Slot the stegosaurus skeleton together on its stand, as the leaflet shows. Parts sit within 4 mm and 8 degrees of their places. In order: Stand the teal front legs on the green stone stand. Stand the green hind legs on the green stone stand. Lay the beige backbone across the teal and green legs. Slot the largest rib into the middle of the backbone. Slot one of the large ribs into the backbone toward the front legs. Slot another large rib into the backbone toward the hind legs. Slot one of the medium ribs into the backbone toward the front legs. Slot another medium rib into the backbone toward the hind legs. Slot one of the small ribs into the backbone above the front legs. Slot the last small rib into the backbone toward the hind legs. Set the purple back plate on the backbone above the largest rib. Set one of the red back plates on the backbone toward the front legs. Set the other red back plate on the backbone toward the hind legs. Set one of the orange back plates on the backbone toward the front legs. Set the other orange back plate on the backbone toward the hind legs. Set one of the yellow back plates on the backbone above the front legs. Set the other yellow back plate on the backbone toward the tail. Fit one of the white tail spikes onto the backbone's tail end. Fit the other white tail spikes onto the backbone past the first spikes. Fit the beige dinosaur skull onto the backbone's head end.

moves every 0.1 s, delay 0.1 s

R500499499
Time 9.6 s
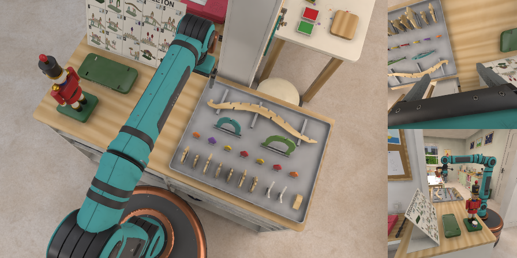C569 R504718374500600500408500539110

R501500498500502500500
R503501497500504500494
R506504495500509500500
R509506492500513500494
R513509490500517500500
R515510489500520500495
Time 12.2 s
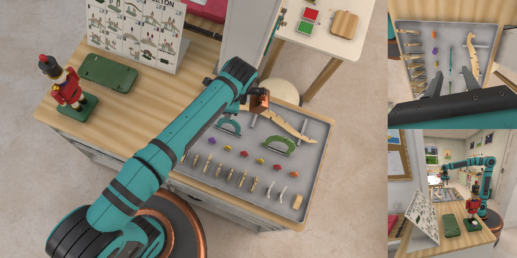C569 R534740356500600500517500599046

R510507492500516500500
R508505494500512500500
R506503496500508500500
R503501498500505500503
hold
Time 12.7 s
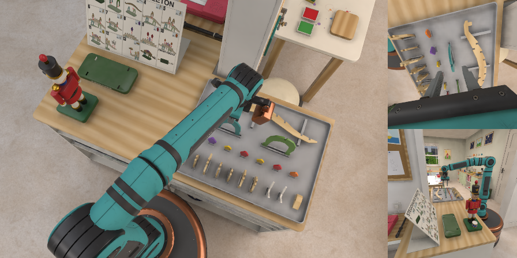C569 R538743354500600500537500593046

R500499499500501500495
hold
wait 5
R498498499
hold
hold
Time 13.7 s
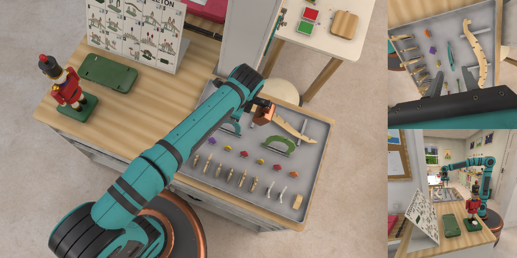C569 R539744353500600500539500592044

R499498499
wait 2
R499503499500500499495
R498508499500500499486
R497516499
R496522499500500500497
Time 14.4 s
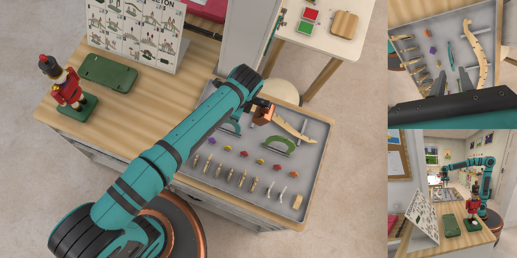C569 R538744353500600500539500592030

R497529498
R498532498
R498531498
R499528499500500500497
R499522500
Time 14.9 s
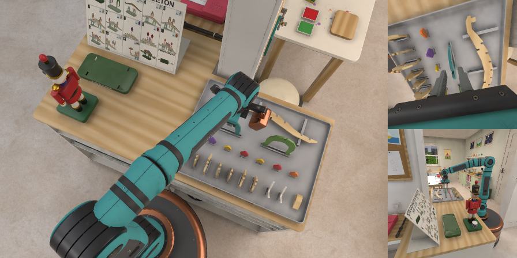C569 R538755353500600500539500592027

R499516500
R499509500
hold
R499501499
hold
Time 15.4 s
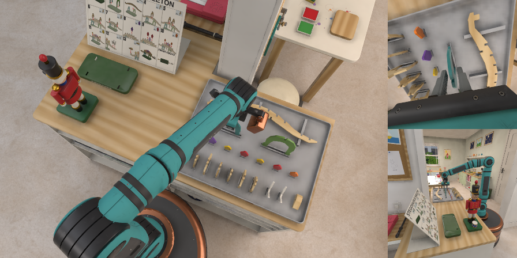C569 R538762353500600500539500592024

hold
hold
R499499499501500500476
hold
hold
R499499500500500500500
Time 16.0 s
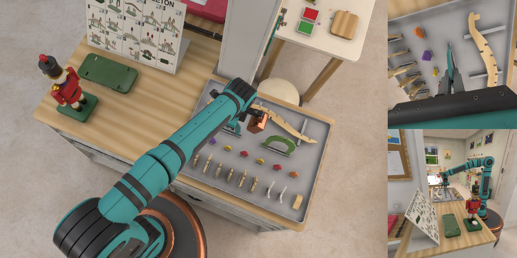C569 R537762353500600500539500592006

hold
hold
hold
R500491499
R500483500
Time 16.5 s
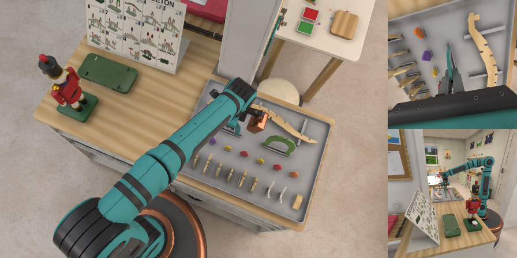C569 R537762353500600500539500592006

R500470500
R497461501500499500500
R489459505500496500500
R479464511500491500500
R465475518500486500500
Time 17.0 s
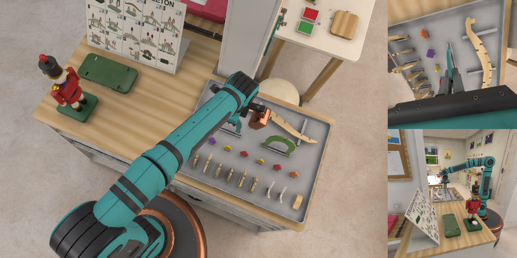C569 R537752354500600500538500592006

R454486523500481500500
R447493527500478500500
R444498529500477500500
R442499530500476501500
R441499531500476501500
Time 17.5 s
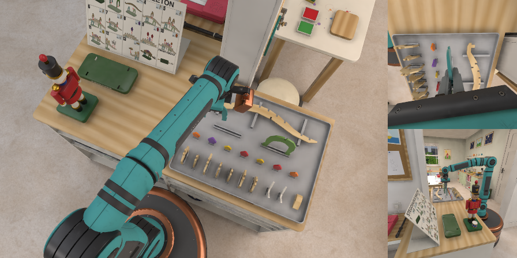C569 R521746362501600500515500599006

R441499531501476501500
R441499530501476501500
R441499530501476501500
R441498531500476501500
R441498531500476501500
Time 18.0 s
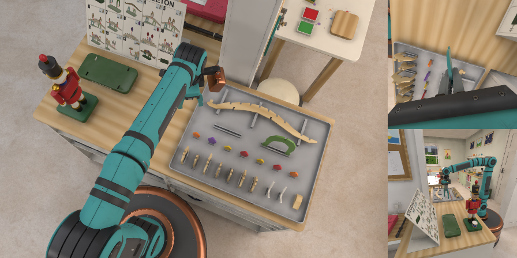C569 R498745374501600500483500599006

R441498531500476501500
R441498530501476501500
R442498530501476501500
R442498530501476501500
R443499530500476501500
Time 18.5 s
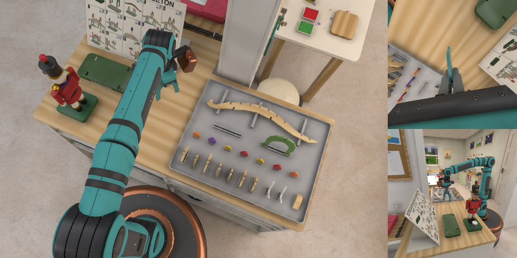C569 R476745386501600500453500588006

R443499529500476501500
R443498529500476501500
R442498530500476501500
R441498530500477500500
R440498530501477500500
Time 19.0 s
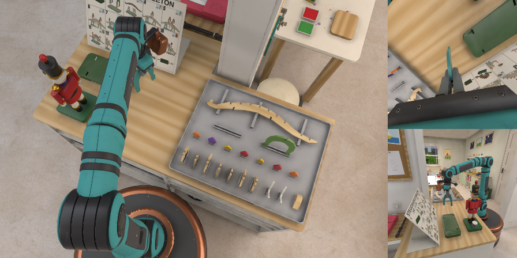C569 R454745397500600500428501569006

R440499530501477501500
R440500531501478501500
R440502531500481501500
R440504530500487501500
R440505529
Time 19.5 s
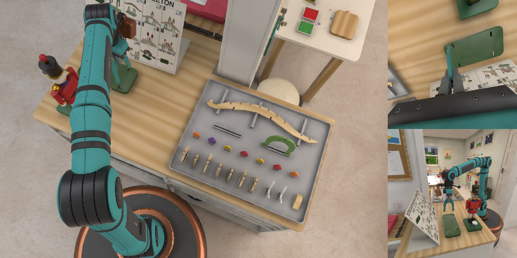C569 R431745409501600500411501545006

R441507528
R443508527
R443507526
R445506525
R450505523
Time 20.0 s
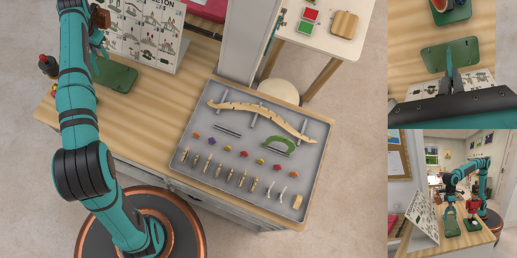C569 R408748420500600500408500539006

R457504520
R466503515
R475501510
R484500505
R492499502
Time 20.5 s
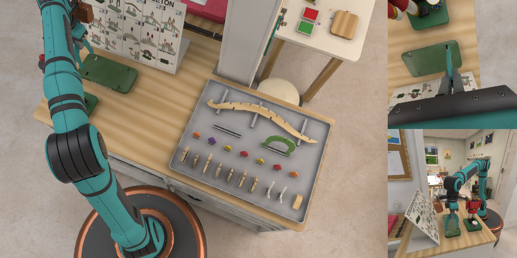C569 R392750428500600500408500539006

hold
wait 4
R501498499
R502498498
hold
hold
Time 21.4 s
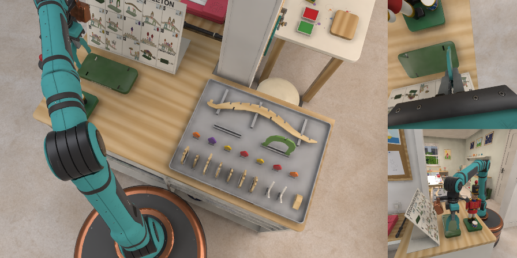C569 R390750428500600500408500539006

hold
hold
R502499498
R504501497
R506503495
R508505494500499500500
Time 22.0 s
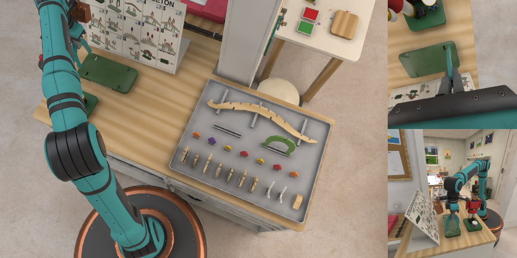C569 R391750428500600500408500539006

R510507493
R511508492
R511508493
R509507493
R506506495
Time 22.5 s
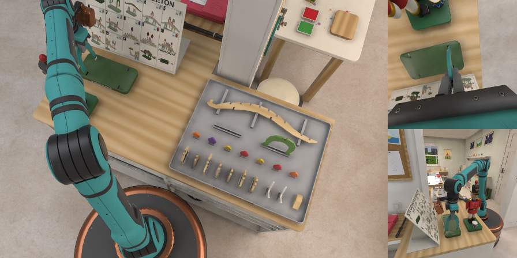C569 R394753426500600500408500538006

R503505497
hold
hold
hold
hold
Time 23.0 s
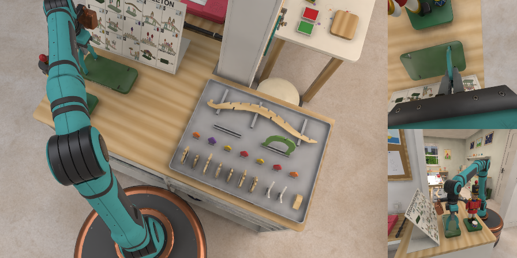C569 R395755425500600500408500538006

hold
R500500499
R499501500
hold
R499501500
R500501499
R500501499
R500501499
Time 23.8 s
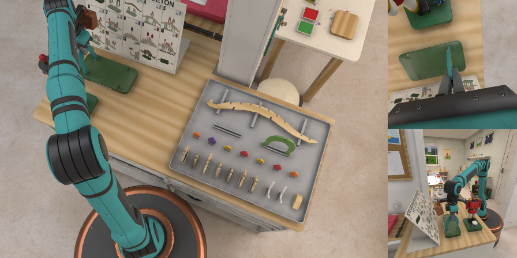C569 R395756425500600500408500538006

R500501499
hold
R501501499
R501502499
R501503499
R500499499
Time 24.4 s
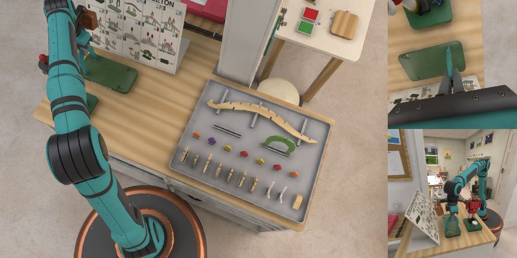C569 R395757425500600500408500538006

hold
hold
hold
R501499499
hold
hold
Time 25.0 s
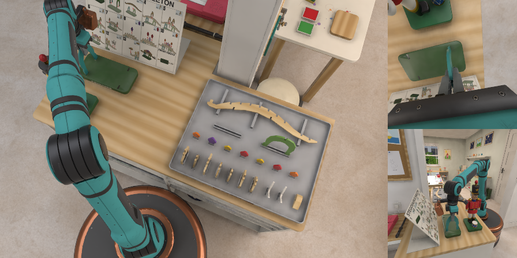C569 R395757425500600500408500538006

hold
R501499498
hold
hold
hold
hold
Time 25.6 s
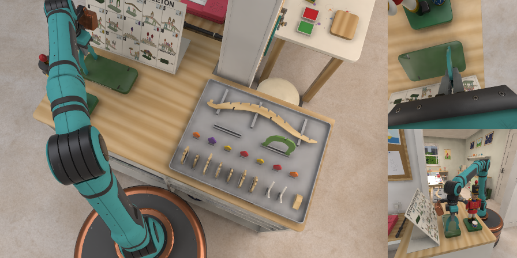C569 R395757425500600500408500538006

R501499499
hold
R501500498
hold
R501500498
hold
R501500499500500499500
R501500499
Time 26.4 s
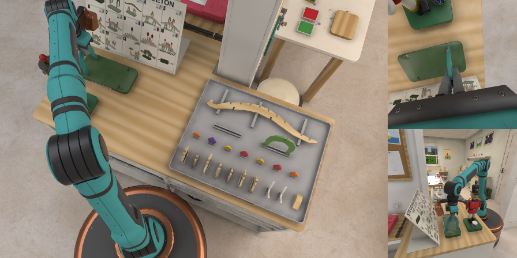C569 R395757425500600500408500538006

hold
R501500499
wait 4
R500500499
hold
R500502499
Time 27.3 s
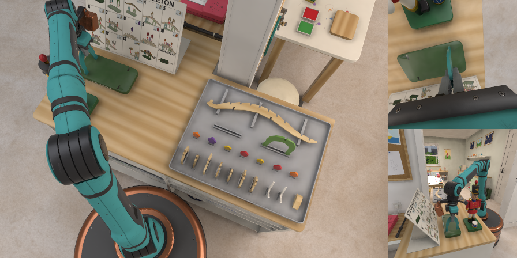C569 R395758425500600500408500538006

R500502499
R500503499
R500503499
R500503499
R501503499
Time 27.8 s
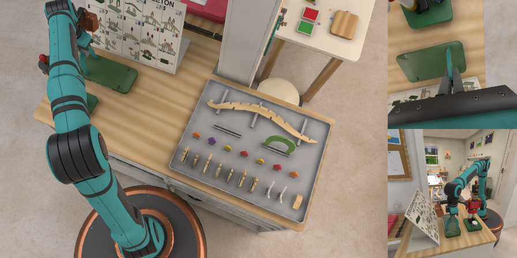C569 R395760425500600500408500538006

R501503498
R501503498
R501503498
R501504498
R501506499
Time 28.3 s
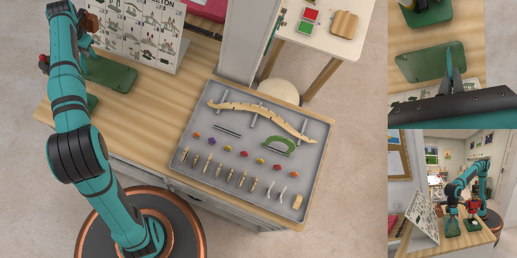C569 R395761425500600500408500538006

R501507499
R500499499500500500500
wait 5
R501499499
R501501499
R501504499
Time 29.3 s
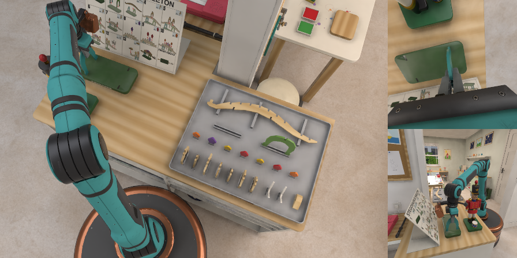C569 R395761425500600500408500538006

R501506499
hold
hold
R501507499
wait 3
R500500499
R500502499500500499516
hold
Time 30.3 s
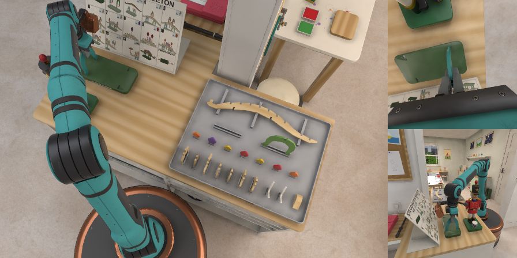C569 R395761425500600500408500538006

hold
hold
R501496498
R501491499
R501482499500500500506
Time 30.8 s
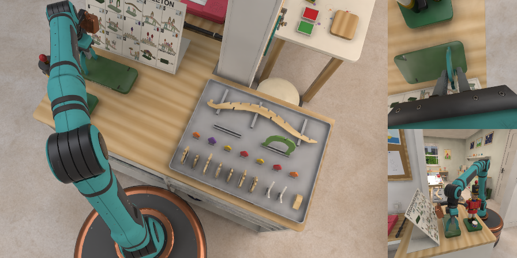C569 R395762425501600500408500538022

R501469499
R502460498
R508456494500502500500
R517458489500504500500
R532468482500507500500
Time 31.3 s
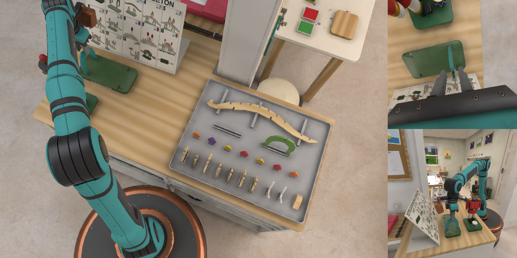C569 R396751425501600500408500538028

R545479477500510500505
R554490472500513500500
R557495471500514500497
R558497470500514500500
R558498469500514500500
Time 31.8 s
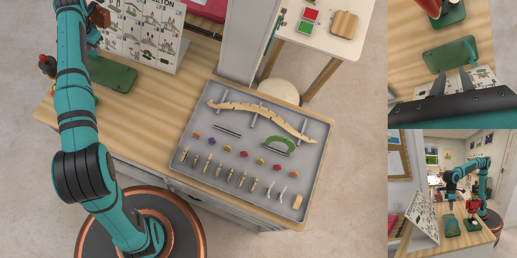C569 R412743417500600500413500550030

R559498469500514500500
R560498469500515500500
R560498468500515500500
R560498468500515499500
R560497468500514499500
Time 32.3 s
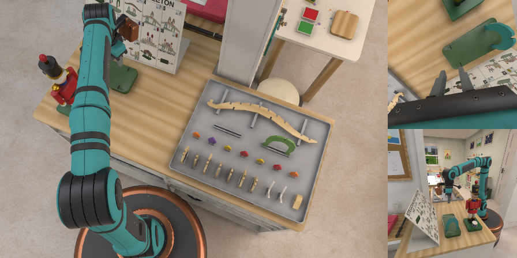C569 R434743406499600500425499566030

R560496469500514499500
R560497469500514499500
R560497470500514499500
R561497470500514499500
R561496471500514500500
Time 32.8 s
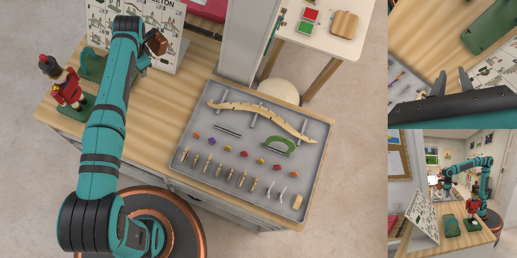C569 R457743394500600500439500579030

R561497470500514500500
R560497469500514499500
R560497468500514499500
R560498468500514499500
R560499468500515499500
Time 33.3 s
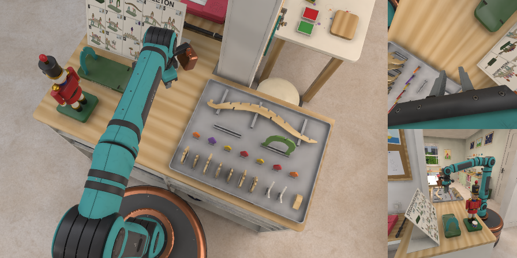C569 R481742383499600500455499589030

R560499469499515499504
R560498470499515499500
R561498471499514499500
R561498471500514499497
R561497470500514499500
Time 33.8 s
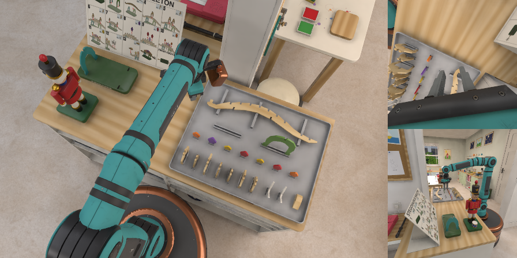C569 R504742372499600500473500596034

R560497470500514499500
R560497470500514499500
R559498470500514499500
R559498470499514499500
R559498470499514499500
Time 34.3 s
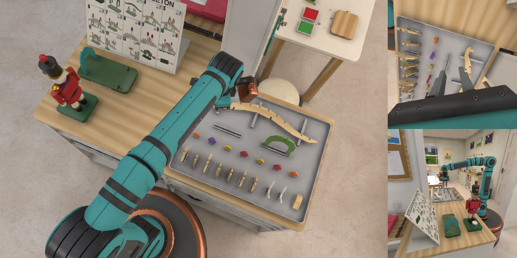C569 R527741361500600501492499600031

R559498470499515500500
R559497470500515500500
R560497470500514499500
R560498470500514499500
R559498470499514499500
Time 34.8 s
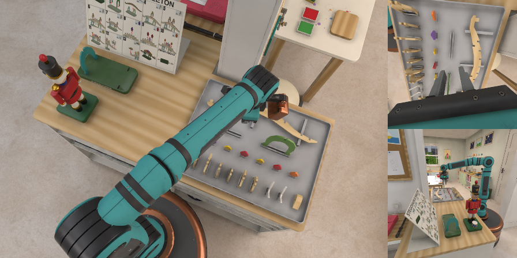C569 R550741350499600501511499599031

R559498471499514499500
R559498471499514499500
R557498471500514499500
R553500472500513500500
R542506477500510499500
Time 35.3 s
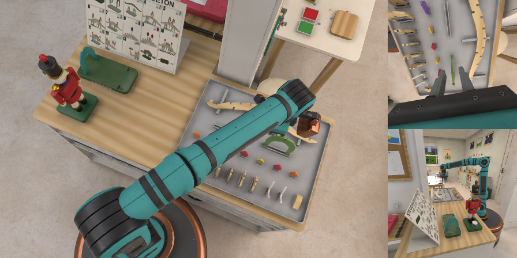C569 R573740339500600500530500596031

R529514484499507499500
R516518491499504499500
R507519495
R503514498
R500507499
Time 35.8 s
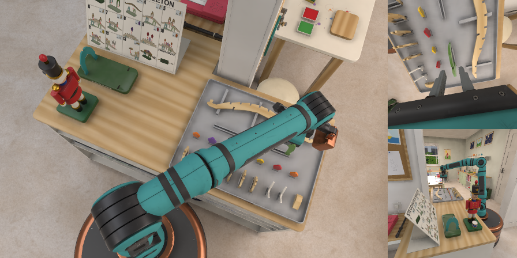C569 R584745333500600500539500592031

hold
hold
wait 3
R497499500
hold
hold
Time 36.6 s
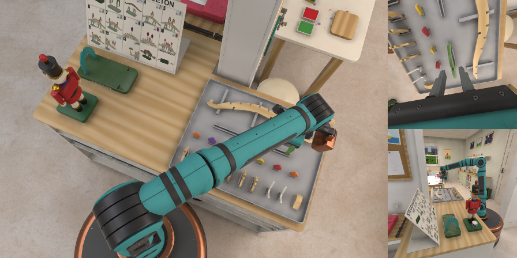C569 R585747333500600500539500592031

hold
R499498500
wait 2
R499502500500500500503
R498506501500500500495
R497512502
R497516503501500500488
